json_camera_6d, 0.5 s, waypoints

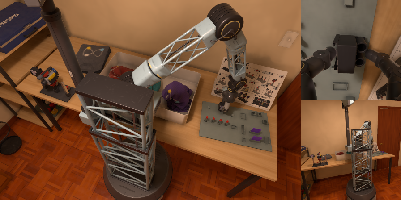R 521 38 1388, 0 59 81, 23 -79 57, 55, tips 0 -40 176, 30 124 157, 0 38 178, -30 125 157. Base. Camera 1181, 0 -61 -79
{"arm": {"position": [0.521, 0.038, 1.388], "rotation": [-0.974, -0.181, 0.137, 0.227, -0.788, 0.572], "gripper": 0.055, "thumb": [0.000, -0.040, 0.176], "index": [0.030, 0.124, 0.157], "middle": [0.000, 0.038, 0.178], "ring": [-0.030, 0.125, 0.157]}, "base": [0.000, 0.000, 0.000]}

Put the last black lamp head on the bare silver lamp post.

{"arm": {"position": [0.517, 0.039, 1.387], "rotation": [-0.974, -0.181, 0.137, 0.227, -0.788, 0.572], "gripper": 0.038, "thumb": [0.000, -0.031, 0.176], "index": [0.030, 0.125, 0.157], "middle": [0.000, 0.030, 0.178], "ring": [-0.030, 0.125, 0.156]}, "base": [0.000, 0.000, 0.000]}
